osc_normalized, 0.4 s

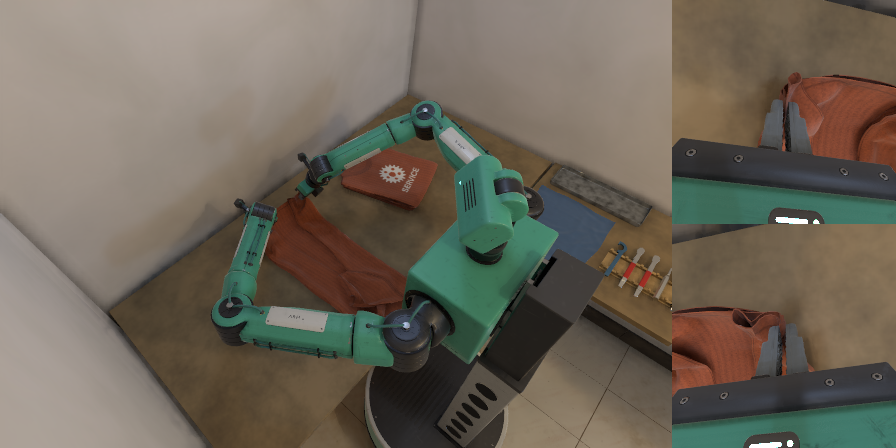R 752 -54 101, 45 11 -88, 6 -99 -9, 6. L 746 170 100, 45 -10 -88, -6 -99 9, 4. Base. Camera -82 602 1242, 44 -44 -78, -73 -68 -3

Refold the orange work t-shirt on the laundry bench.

[-0.215, -0.008, 0.210, 0.010, -0.080, 0.000, 0.87, -0.211, 0.009, 0.202, 0.006, -0.076, 0.006, 1.00, 0.000, 0.000, 0.000]
